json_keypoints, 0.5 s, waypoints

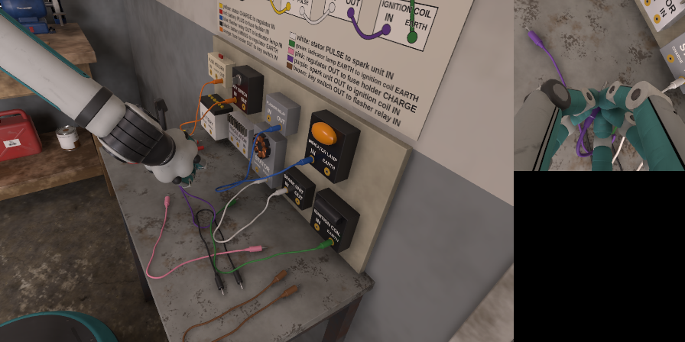R 534 -205 132, 60 38 -71, 14 -92 -37, 7, tips 0 -11 144, 10 -3 144, 6 8 144, -5 13 145, -12 -8 145. Base. Camera 216 -711 553, 59 55 -59, 71 -70 5
{"arm": {"points": [462.8, -250.3, 217.4, 532.6, -192.7, 137.4, 536.4, -217.4, 127.5], "thumb": [0.0, -10.6, 144.3], "index": [9.5, -3.4, 144.0], "middle": [5.9, 7.9, 144.1], "ring": [-4.9, 13.0, 145.3], "little": [-11.7, -7.6, 145.3]}, "base": [0.0, 0.0, 0.000]}

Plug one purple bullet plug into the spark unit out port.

{"arm": {"points": [407.9, -339.3, 213.5, 498.5, -304.0, 142.5, 492.4, -318.6, 130.3], "thumb": [0.0, -6.0, 141.4], "index": [1.5, -0.9, 139.2], "middle": [0.9, 1.6, 139.5], "ring": [-1.3, 2.8, 139.4], "little": [-2.6, -1.0, 139.2]}, "base": [-0.1, 0.0, 0.000]}
